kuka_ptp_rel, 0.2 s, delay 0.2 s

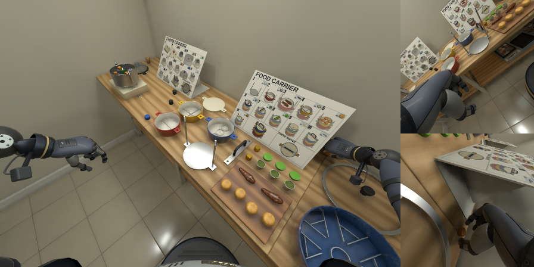R joints 2 53 10 74 78 -47 -85, 527 -602 22, 39 -40 -83, 73 69 0, 20, tips 15 22 124, 15 71 125, 6 43 75, -10 40 66, -21 39 60. L joints 42 99 -57 121 112 -42 -39, 390 360 156, 0 -1 -100, -64 76 -1, 19, tips 15 -23 124, 15 -71 125, 6 -43 74, -10 -41 66, -21 -39 60. Torso joints 704. Base. Head 0 49. Camera 128 0 613, 66 0 -75, 0 -100 0

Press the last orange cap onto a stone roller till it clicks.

R: PTP_REL {A1 0.20, A2 -0.15, A3 -0.14, A4 -0.29, A5 0.01, A6 0.07, A7 -0.25}
R: GRIP(19.8)
L: GRIP(18.4)
